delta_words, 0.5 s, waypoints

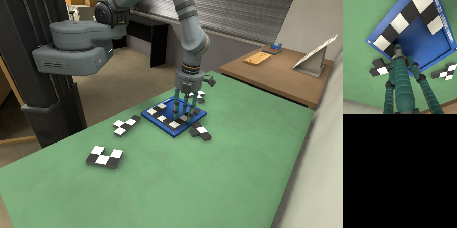R 91 441 586, 0 100 0, -75 0 67, 45. Base. Camera 478, 6 60 80, 100 -9 0

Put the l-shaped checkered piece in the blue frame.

R down 6 near 1 open 15 B500500500
